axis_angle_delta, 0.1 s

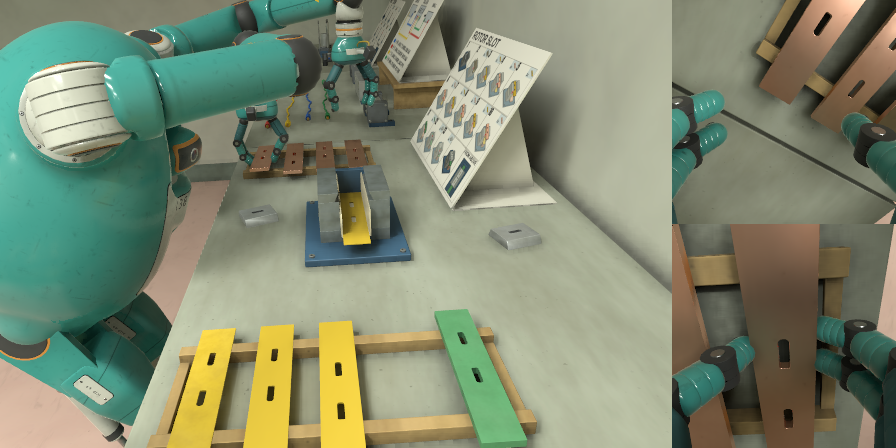R 292 223 30, 0 0 -100, -99 12 0, 34, tips 0 -26 144, 12 25 146, -12 25 146. L 513 297 121, 0 0 -100, -92 -40 0, 74, tips 0 46 146, 12 -45 147, -12 -45 147. Base. Camera 305 -941 401, 11 90 -43, 99 -15 -5

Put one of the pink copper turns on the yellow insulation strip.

right position: 0.0 0.0 0.8; rotation: 0.70 -0.69 -0.19 0.1; gripper: 1.9; thumb: 0.0 2.7 -1.1; index: 0.0 -2.1 -0.7; middle: 0.0 -2.0 -0.7
left position: 0.0 0.0 0.0; gripper: 7.5; thumb: 0.0 0.0 0.0; index: 0.0 0.0 0.0; middle: 0.0 0.0 0.0
base: 0.0 0.0 0.0
